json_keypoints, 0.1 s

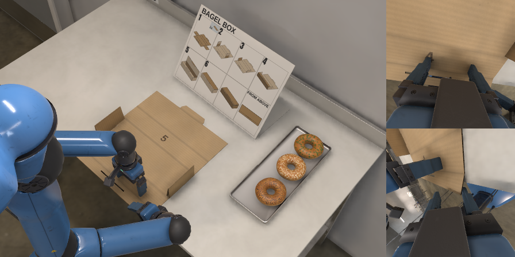R 304 -170 32, 0 76 -64, -1 -64 -76, 52. L 372 -65 15, 0 0 -100, -1 -100 0, 94. Base. Camera -57 -720 1356, 44 39 -81, 67 -74 0
{"right": {"points": [304.0, -261.6, 109.9, 304.6, -146.6, 60.2, 303.9, -193.3, 4.8]}, "left": {"points": [372.4, -64.7, 135.3, 371.9, -121.5, 15.3, 372.5, -7.9, 15.3]}, "base": [0.0, 0.0, 0.000]}

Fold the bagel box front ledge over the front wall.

{"right": {"points": [306.9, -262.0, 115.3, 307.7, -147.5, 65.1, 307.3, -192.6, 11.3]}, "left": {"points": [371.6, -64.1, 127.7, 370.8, -121.0, 7.7, 371.5, -7.4, 7.6]}}
